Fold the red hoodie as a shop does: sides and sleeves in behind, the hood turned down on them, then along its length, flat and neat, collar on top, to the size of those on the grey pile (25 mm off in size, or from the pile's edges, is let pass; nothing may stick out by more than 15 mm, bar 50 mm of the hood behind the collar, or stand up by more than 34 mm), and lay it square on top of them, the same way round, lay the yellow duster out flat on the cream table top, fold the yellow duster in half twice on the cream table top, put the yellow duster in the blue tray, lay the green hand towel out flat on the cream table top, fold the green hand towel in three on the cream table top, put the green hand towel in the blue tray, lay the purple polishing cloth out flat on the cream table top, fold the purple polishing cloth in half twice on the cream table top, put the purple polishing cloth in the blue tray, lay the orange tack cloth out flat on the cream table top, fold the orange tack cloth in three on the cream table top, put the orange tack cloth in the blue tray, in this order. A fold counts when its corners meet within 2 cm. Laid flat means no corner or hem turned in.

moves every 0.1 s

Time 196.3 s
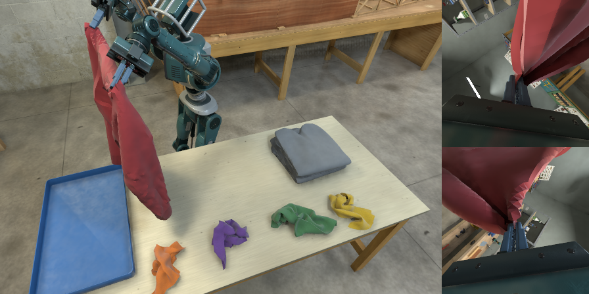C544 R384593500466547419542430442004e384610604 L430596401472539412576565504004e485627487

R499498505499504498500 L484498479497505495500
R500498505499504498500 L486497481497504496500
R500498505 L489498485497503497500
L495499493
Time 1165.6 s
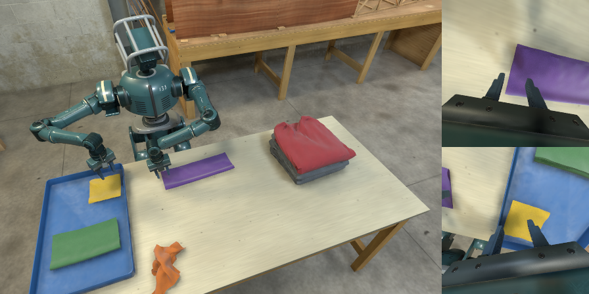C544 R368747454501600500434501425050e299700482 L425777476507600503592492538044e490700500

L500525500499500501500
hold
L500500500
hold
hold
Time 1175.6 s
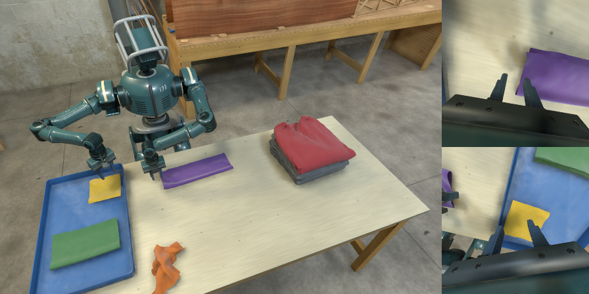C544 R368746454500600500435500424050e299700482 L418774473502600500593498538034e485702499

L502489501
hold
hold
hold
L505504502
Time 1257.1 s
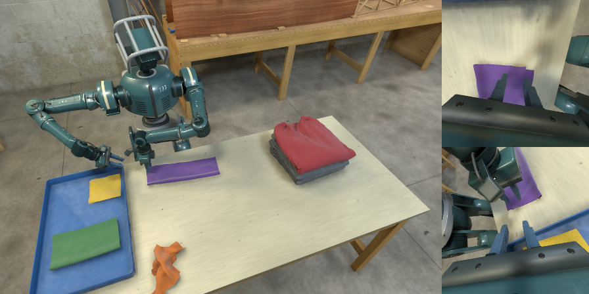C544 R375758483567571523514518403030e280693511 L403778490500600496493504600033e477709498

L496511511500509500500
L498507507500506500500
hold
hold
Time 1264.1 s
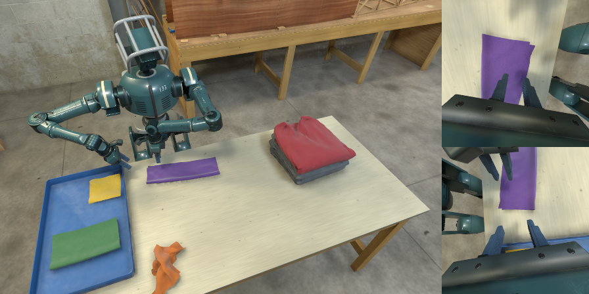C544 R385756480549585517543494410054e288703496 L419766497499600491488509599030e494702502

R522502502492486505500e523513469 L531490502501497506500
R523502502492486504500 L531490502500497506500
R523502502493486504500 L531491502500497505500
R522502503493487504500 L531492502501497505500
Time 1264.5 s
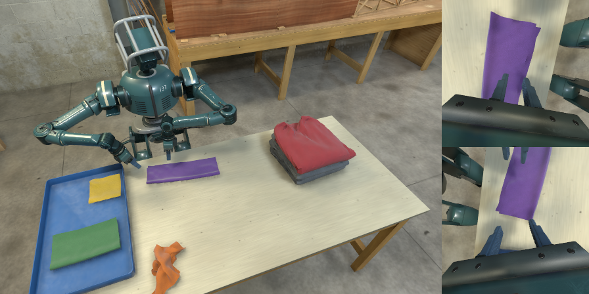C544 R395757481539591517562488422055e299709483 L433762498490599491482507598030e512701514

R523502503492487504500 L532491502501498505500
R523502502492486505500 L531491503501498505500
R523502501492486505500 L530491503501497505500
R523502501493486504500 L530491502501497506500
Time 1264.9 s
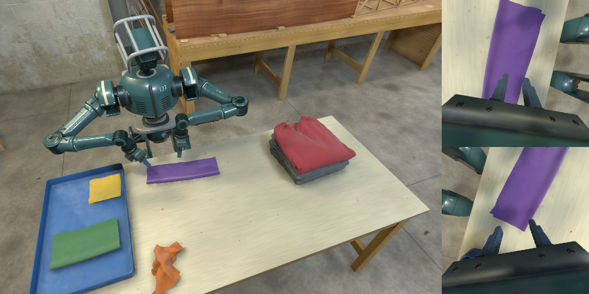C544 R404758482531594513576484437055e314713472 L445759499483598491479505598030e527699530

R523501501493486504500 L530491502500497505500
R522501501493486504509 L529492503500497505500
R523504502494486504500 L527495503500498505500
R526506503496486505500 L525499502500499505500
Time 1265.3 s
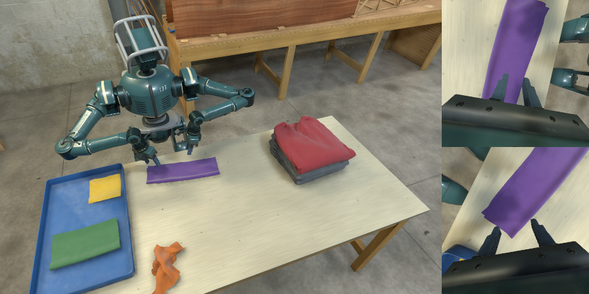C544 R416759483521597508590484459064e330714464 L459755500474596490474503596030e536699548

R528507505497486505500 L524500503500499505500
R528508505497486504500 L524500504499498505500
R527509505496485505500 L524500504499498504500
R527508505496485505500 L524499503499499504500
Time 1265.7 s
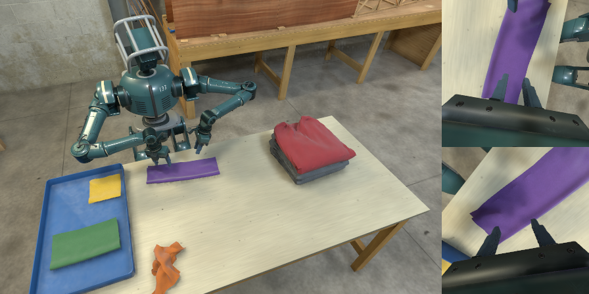C544 R428763485512599507598490481064e349715461 L470754502468594489471502596030e539699563

R528508505497486504500 L524499504499499505500
R527507504497486504500 L523500505499499505500
R527507503497485505500 L523500504499499505500
R526507504497486505500 L524500503499498505500
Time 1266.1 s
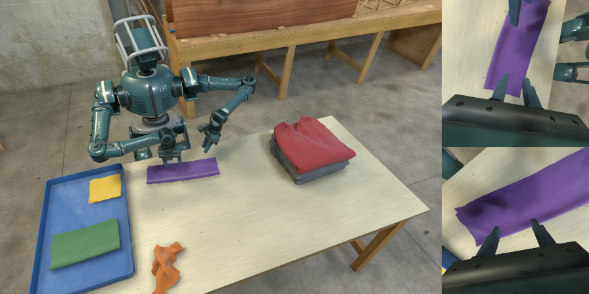C544 R440766487503600504600497504064e367714462 L481754504461591486470501595030e540698577

R527507504497486504500 L524500503499498505500
R525507504497486504500 L522499504499499504500
R515504503498492502500 L513500503500499502500
L504500501
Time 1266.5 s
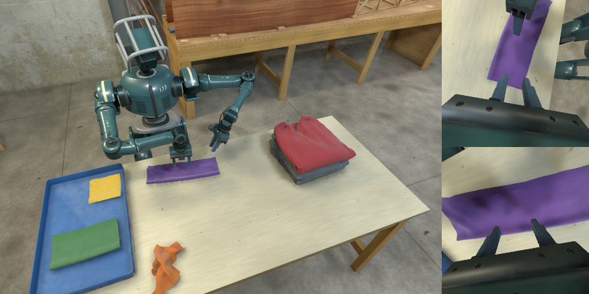C544 R450769489497600500598503522064e380713465 L489754506456588484468501595030e539697585

hold
R500500500500500500500
hold
R500500500
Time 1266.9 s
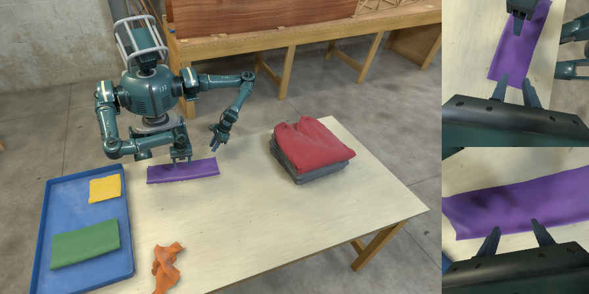C544 R450769489497600500597503522064e381713465 L489754506456588484468500595030e539697585

hold
B500503500
B500509500
B500515500
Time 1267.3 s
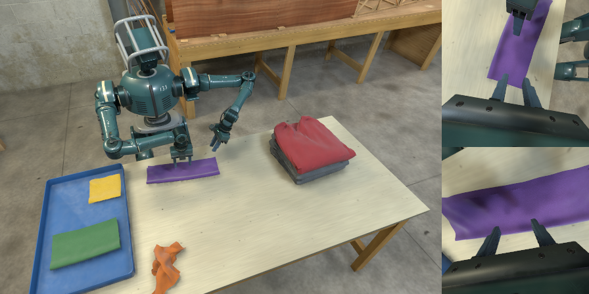C544 R451769489497600500597503522064e382713465 L491754506456588484468500595030e541697585

B500520500
B500525499
B500528499
B500531500
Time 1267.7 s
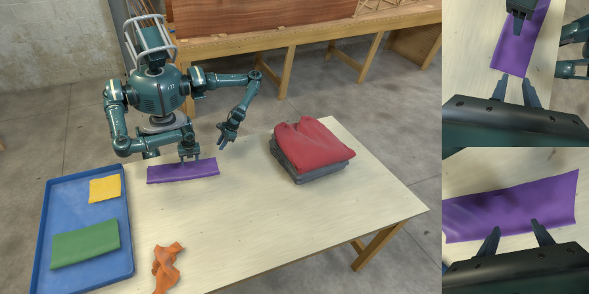C544 R461769493497600500598503522064e392713469 L501754509456588485468500595030e551697588

B500533500
B500535499
B501535499
B501533500
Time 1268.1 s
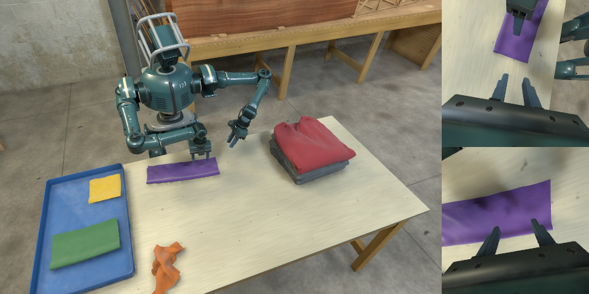C544 R476769497497600500598503522064e406713474 L515754514456588485468500595030e565697593

B500531500
B500527499
L500500500 B500523499
B500518500
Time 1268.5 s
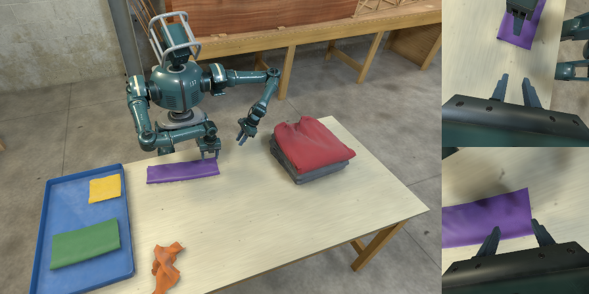C544 R487769501497600500598503522064e418713478 L527754518456588485468500595030e577697597

B500513500
B500507500
hold
hold
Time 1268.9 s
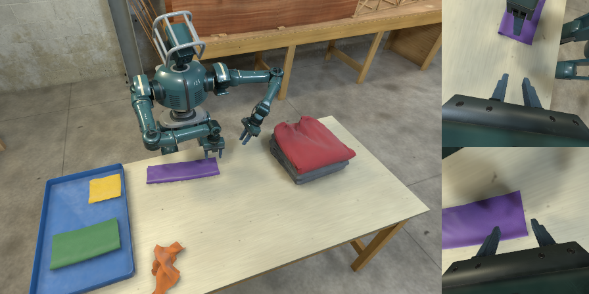C544 R491769502497600500598503522064e421713479 L531754519456588485468500595030e581697598

hold
B491501499
B476501497
B463500496
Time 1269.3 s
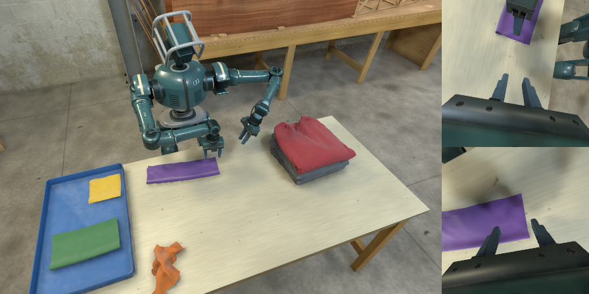C544 R490769506496600500598503521064e420713483 L529754522456588485468500595030e579697601

B457499495
B462499496
B476500497
hold
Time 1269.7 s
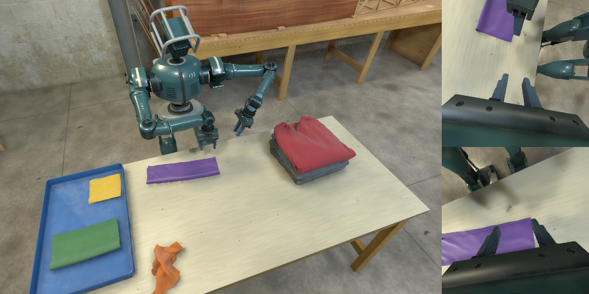C544 R483769522497600500598503520064e413713499 L523754537456588485469501595030e574697615

hold
hold
hold
hold
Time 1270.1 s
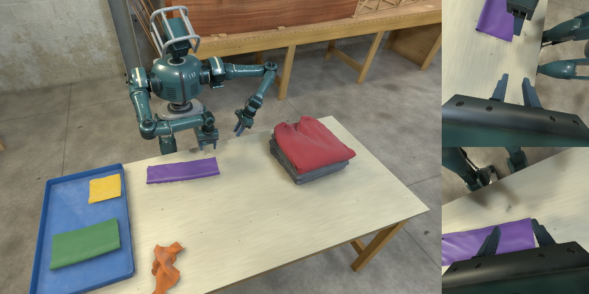C544 R483769521497600500598503520064e413713498 L523754536456588485470500595030e575697614

hold
R487498496500507500486
R474496492500513499500
R470495490500515499500
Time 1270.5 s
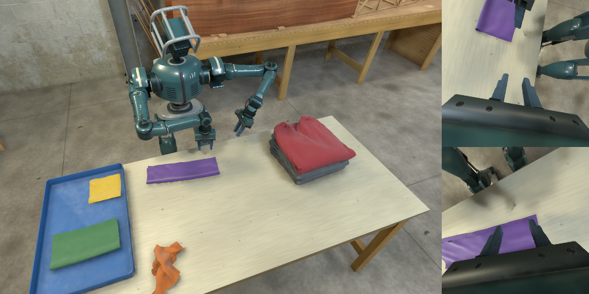C544 R478768519497600500599503510051e407713496 L523754537456588485470500595030e575697614

R470495491500515499500
R471495492500515500500
R471495492500515500500
R471496491500515499500
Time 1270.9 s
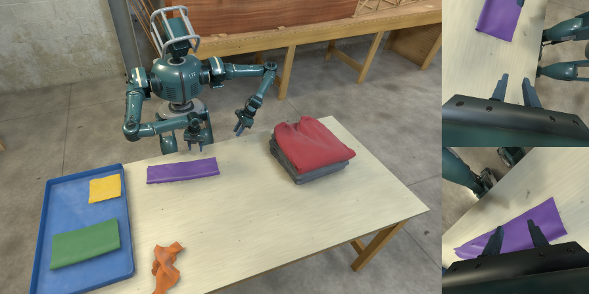C544 R465766515499600500599501487050e393712494 L523754537456588485470500595030e574697615

R471496490500516499500
R471496491500515500500
R471497491500515500482
R472500492500516500500
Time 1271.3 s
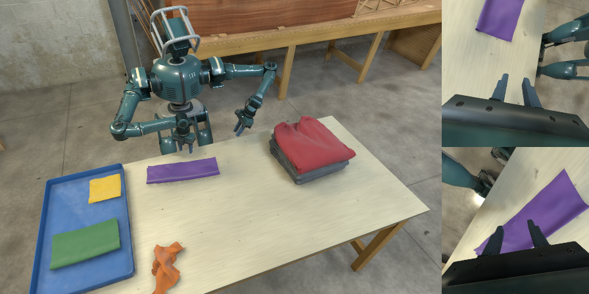C544 R452764510500600500593500464046e378711495 L523754537455588485470500595030e574697615

R473502493500517500500
R473503494500517500500
R473504494500516501500
R473504494500516501500
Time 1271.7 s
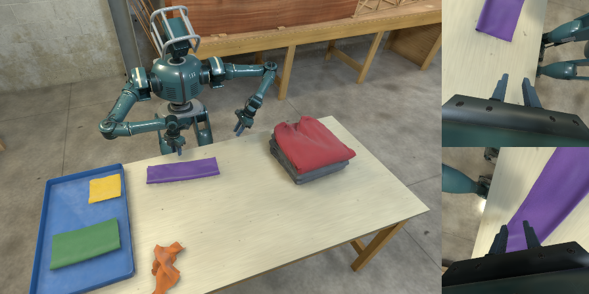C544 R440765507500600500581500441032e365712498 L523754537456588485470500595030e574697615

R473504494500517500500
R473504494500517500500
R473504494500517500500
R473504494500517500500
